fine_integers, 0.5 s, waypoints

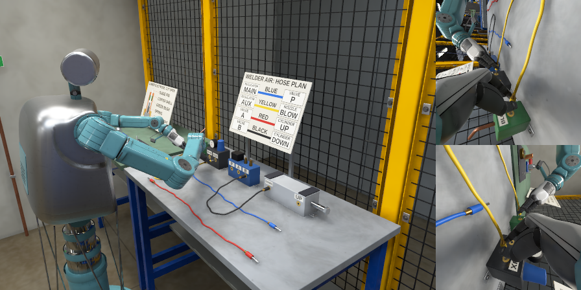R 619 -21 901, 66 0 -75, 0 100 0, 2, tips 15 34 124, 16 58 126, 6 45 63. L 618 156 900, 68 0 -74, 0 100 0, 1, tips 15 -36 124, 16 -60 126, 7 -45 62. Base. Camera -212 -1329 1534, 53 78 -34, 82 -57 -2
61950,-2111,90121,-5,24232,-20,210,1547,3434,12386,1576,5798,12558,636,4490,6290,61848,15550,90047,30,23997,16,136,1453,-3584,12437,1555,-5970,12558,662,-4470,6225,0,0,0

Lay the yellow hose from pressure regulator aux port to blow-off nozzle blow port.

62365,-2291,90149,0,24206,-19,0,1598,4426,12089,1680,4946,12274,632,4493,6283,62230,15713,90041,22,23986,22,45,1533,-4408,12228,1662,-5149,12316,655,-4474,6305,0,1,0
